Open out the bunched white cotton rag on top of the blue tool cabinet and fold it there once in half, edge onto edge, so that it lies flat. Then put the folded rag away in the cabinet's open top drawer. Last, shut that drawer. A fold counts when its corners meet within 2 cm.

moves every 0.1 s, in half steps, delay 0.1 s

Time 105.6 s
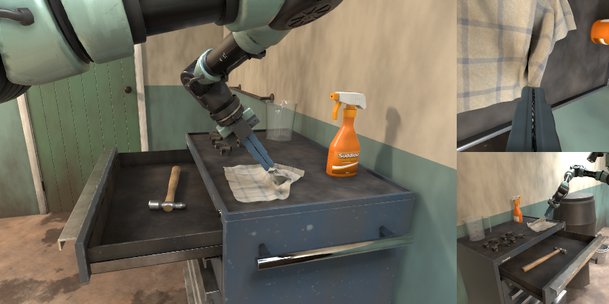C518 R525561404559579515578439515001e516483331

R483514493
R469528486
R469532486
R473532487
R477532489
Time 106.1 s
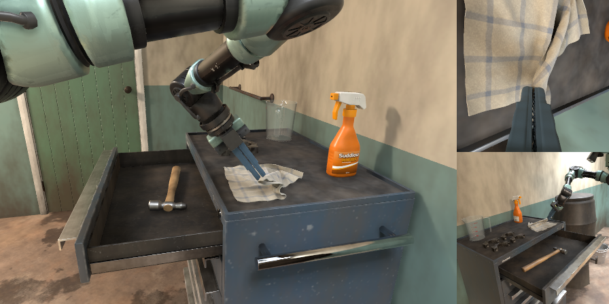C518 R518567401559579515578439515001e516486333

R482528491
R491516494
R496506499
hold
R500500500
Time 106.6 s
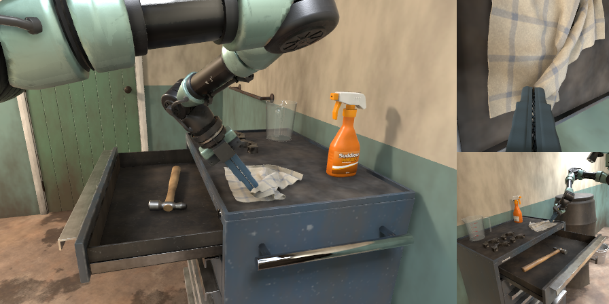C518 R516571400559579515578439515001e516488334

R502496501
R509474506499500504500
R515450510499500508500
R522442511498500510500
R527444513497500512500
R537454515497500514500
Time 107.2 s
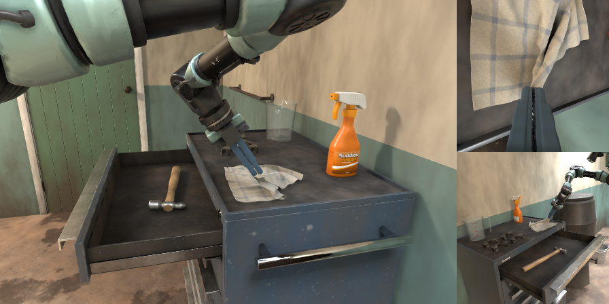C518 R519561402554583514582444515001e517482329

R546464514496500516500
R552472514495500517500
R556478516495500517500
R559486515495500517500
R553492512495500517500
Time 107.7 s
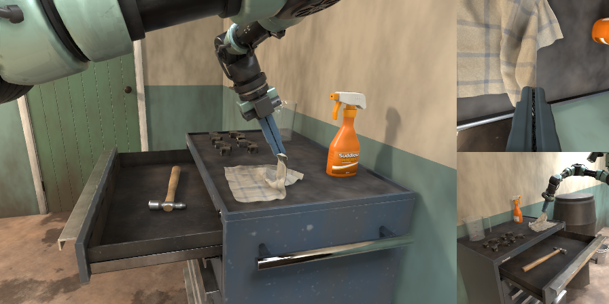C518 R532552406541590510589457517001e518481326

R532496506497500512500
hold
R502500501
hold
R496500499501500498500
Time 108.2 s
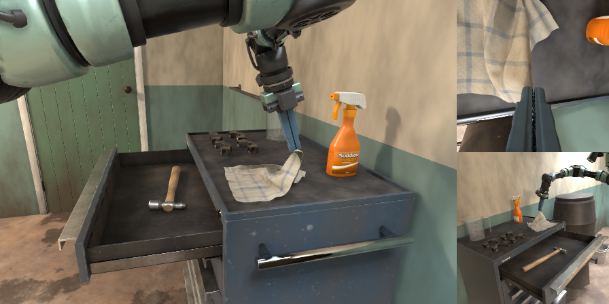C518 R539551407533594509592466518001e518483327

R472500493502500490500
R449500488505500481500
R439504485507500477500
R438512482504500478500
R441520485504500480500
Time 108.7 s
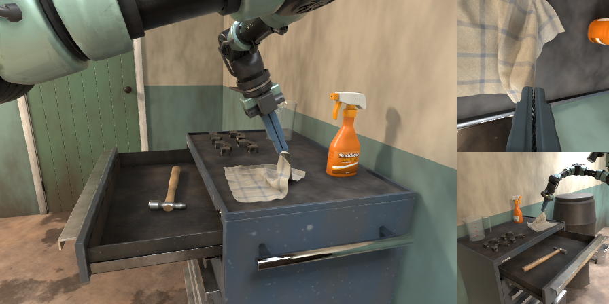C518 R530552405544589512587454516001e517480325

R445526487505500481500
R449534486505500483500
R456542487503500486500
R467546491502500490500
R475550492500500494500
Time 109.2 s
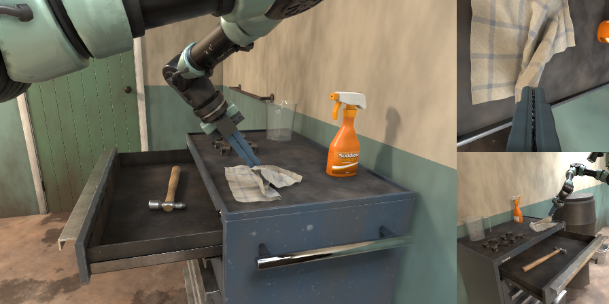C518 R515560401559579516578439514001e515480333

R485548494501500496500
R493542497
R497524497
hold
R500500500
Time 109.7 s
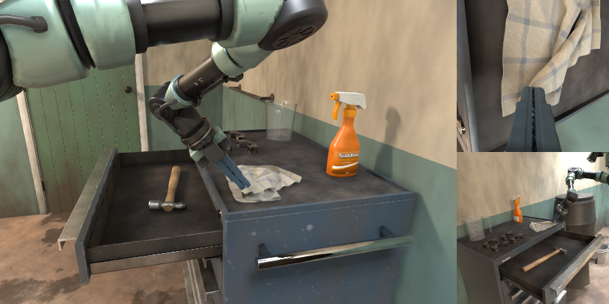C518 R511571400562577516575436514001e515487338

hold
R502496501
R511478504499500504500
R524460510497500507500
R535458510498502510500
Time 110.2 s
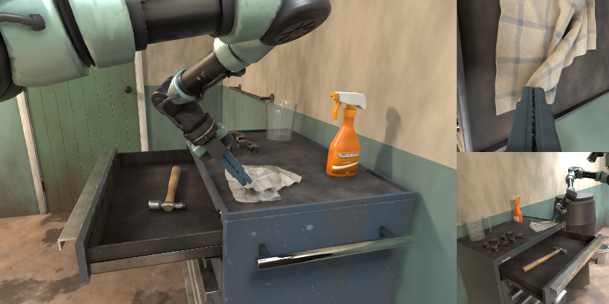C518 R513568401561578516577437514001e515486337

R539464511498500510500
R544470513496500511500
R548474515497500512500
R551482514497500512500
R547488512498500510500
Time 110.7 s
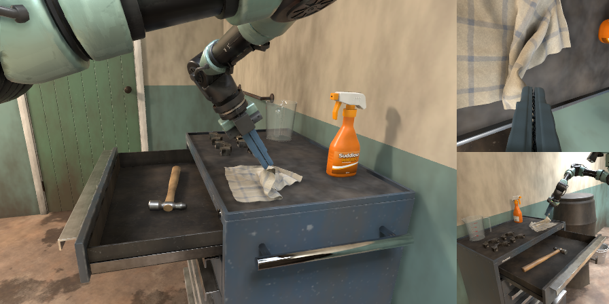C518 R525559404552585513583447515001e517481329

R529492507500500506500
hold
R500500500
hold
R496502499
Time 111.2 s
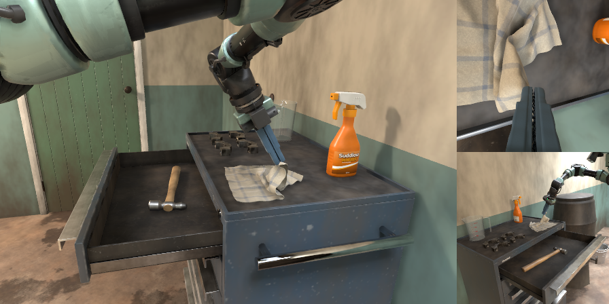C518 R530558405548587513585450516001e517481327

R477504493500500494500
R455508489503500488500
R447516488504500484500
R452526485503500486500
R462534487503500488500
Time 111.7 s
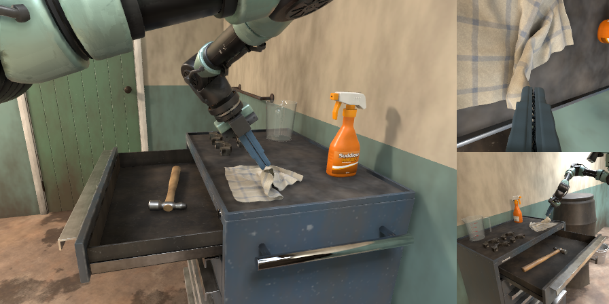C518 R521561403556582515580442515001e516481330

R471538491502500490500
R479542494503500493500
R483540493502500494500
R493524495
hold
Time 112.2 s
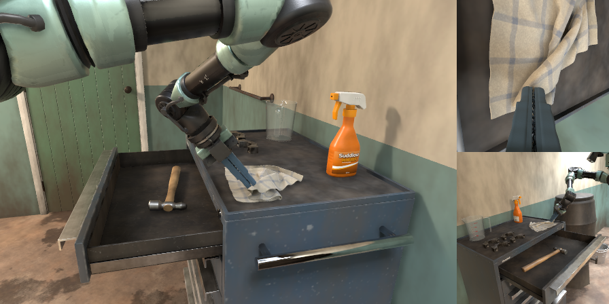C518 R514571400562577516575436514001e515487337

R500500500
hold
R500500500500500500520
hold
hold
hold
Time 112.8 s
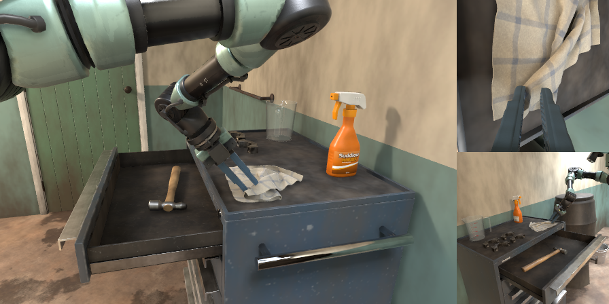C518 R514571400562577516575436514021e515487337

R498496499
R494472500
R491448501499500502500
R499452504495494507500
R513466511490488513500
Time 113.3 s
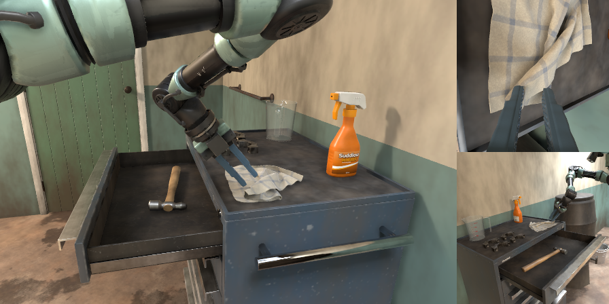C518 R513565400562577516576436514021e515484336

R527484519488484519500
R533496526487482523500
R537500527487480523500
R538500528487480523500
R540502529487480523500
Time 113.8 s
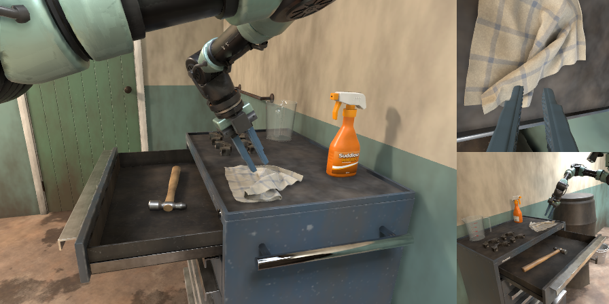C518 R520561406544588515582453532021e517481329

R541502527487480523503
R540502529487478523500
R540502529487478523500
R540502529487480523500
R538502528487480523500
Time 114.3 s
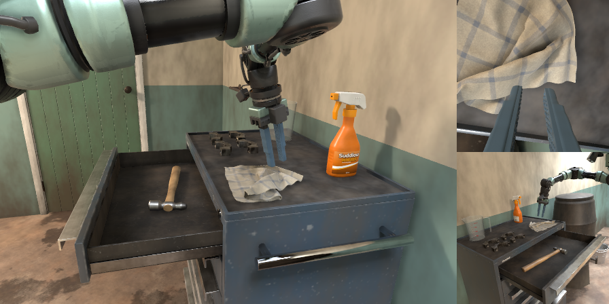C518 R531561414520598509582478553024e517488333

R534504524490482520500
R531502519492486514500
R528500515491488512500
R517500511494492509500
hold
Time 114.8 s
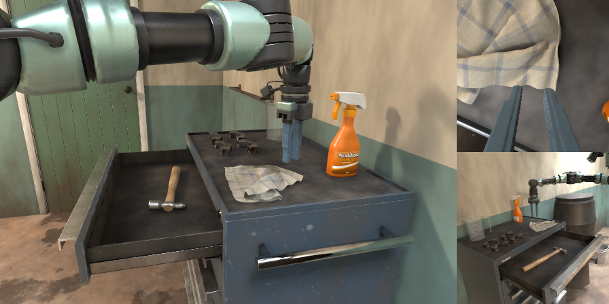C518 R540562420501600501575499566024e509496351

hold
hold
hold
R509518510507506494505
R517536517512510492508
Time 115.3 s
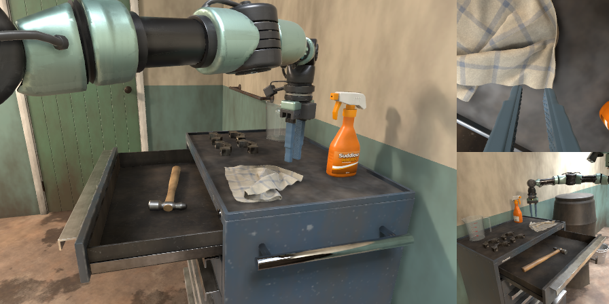C518 R541562420500600500574500567024e507497353

R518538516512508492500
R512534513509506493500
R507530509
R503526503501502498500
R501526503
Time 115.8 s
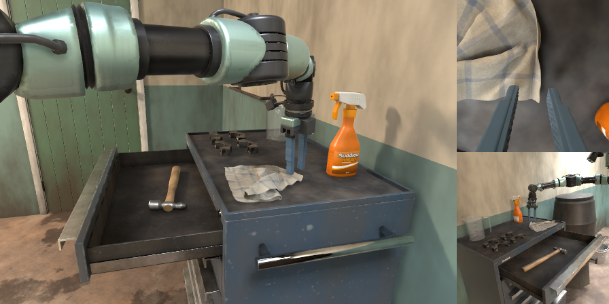C518 R545571424506599508578490562032e509501351

R501524503
R500514500
R500504500
hold
hold
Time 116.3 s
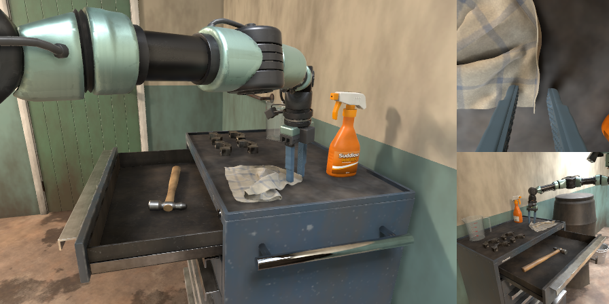C518 R545576424507599508578490561032e508503352

R500500500500500500468
hold
hold
hold
hold
hold
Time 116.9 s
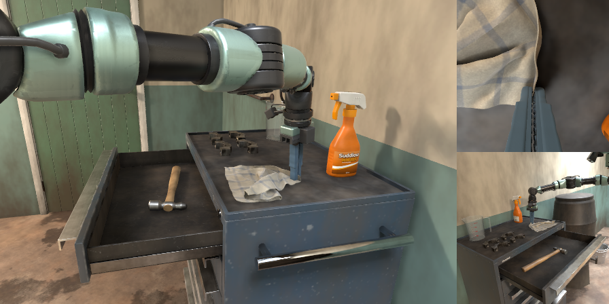C518 R545576424507599508578490561002e508503352

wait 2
R494482509502514501500
R487462516504528501500
R484456519505534504500
R484458519505534504500
R482464519503534503500
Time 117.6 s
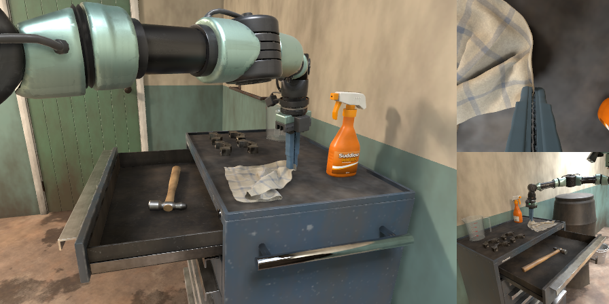C518 R542568428507599510589490544002e507500353

R477466519503534503500
R475468520503532503500
R475468520503532503500
R473470519503534503500
R473474519502534505500
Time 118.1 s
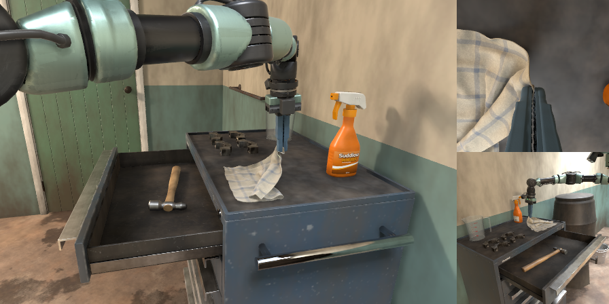C518 R536559433507599510599492512002e504495356

R472478517502532505500
R473484513500532504500
R473490513500534504500
R473490513500534504500
R473490513500534504500
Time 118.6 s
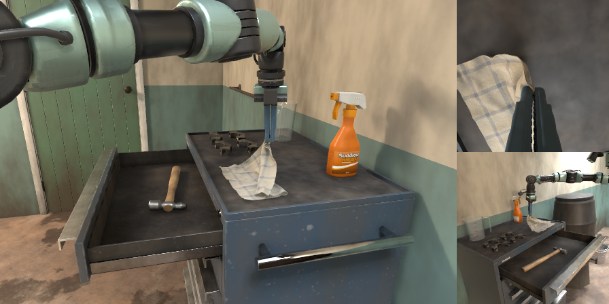C518 R528554438506599509598496480002e500493360

R474492511501530503500
R485494505501518503500
hold
R499500502
hold
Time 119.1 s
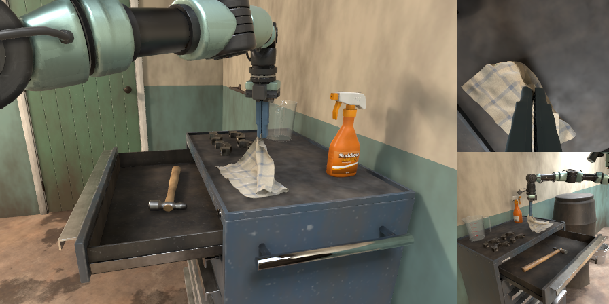C518 R524552440505599509593499463002e498492362

hold
hold
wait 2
R483506504499514502500
R466512510499530504500
R461514512499532504500
